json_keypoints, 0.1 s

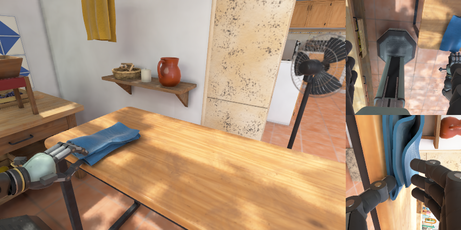R 278 -438 799, 97 7 -21, 21 2 98, 19, tips 0 -19 144, 23 18 146, 0 18 146, -23 18 146. L 482 -64 1306, 0 0 -100, 0 -100 0, 126, tips 0 76 145, 23 -74 147, 0 -74 147, -23 -74 147. Camera 18 -933 1154, 79 47 -39, 52 -86 2
{"right": {"points": [161.3, -445.9, 824.4, 274.1, -438.3, 779.5, 282.5, -437.3, 818.0], "thumb": [0.0, -19.2, 144.4], "index": [23.0, 17.9, 146.1], "middle": [0.0, 18.0, 146.1], "ring": [-23.0, 17.9, 146.1]}, "left": {"points": [482.4, -64.0, 1426.5, 482.0, -136.7, 1306.3, 482.2, 9.4, 1306.7], "thumb": [0.0, 75.7, 144.9], "index": [23.0, -74.0, 146.6], "middle": [0.0, -74.0, 146.6], "ring": [-23.0, -74.0, 146.6]}}

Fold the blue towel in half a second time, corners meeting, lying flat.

{"right": {"points": [161.1, -446.0, 824.6, 273.8, -438.4, 779.5, 282.2, -437.4, 818.3], "thumb": [0.0, -19.6, 145.0], "index": [23.0, 18.5, 146.3], "middle": [0.0, 18.5, 146.3], "ring": [-23.0, 18.5, 146.4]}, "left": {"points": [481.8, -63.7, 1426.8, 481.6, -136.6, 1306.7, 481.8, 9.5, 1306.9]}}
